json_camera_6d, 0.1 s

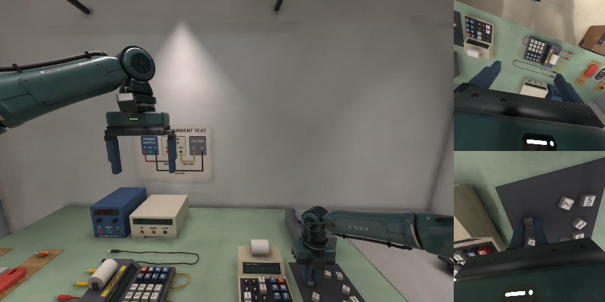R 261 402 519, 0 98 20, 100 0 -2, 17. L -183 37 368, 0 98 19, -100 1 -5, 110. Base. Camera 515, 0 -98 -20
{"right": {"position": [0.261, 0.402, 0.519], "rotation": [0.023, -0.196, 0.980, 1.000, 0.000, -0.024], "gripper": 0.017}, "left": {"position": [-0.183, 0.037, 0.368], "rotation": [0.054, 0.194, -0.979, -0.999, 0.012, -0.053], "gripper": 0.110}, "base": [0.000, 0.000, 0.000]}

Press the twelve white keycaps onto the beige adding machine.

{"right": {"position": [0.261, 0.401, 0.519], "rotation": [0.024, -0.197, 0.980, 1.000, 0.002, -0.024], "gripper": 0.009}, "left": {"position": [-0.183, 0.037, 0.368], "rotation": [0.054, 0.194, -0.979, -0.999, 0.012, -0.053], "gripper": 0.110}, "base": [0.000, 0.000, 0.000]}
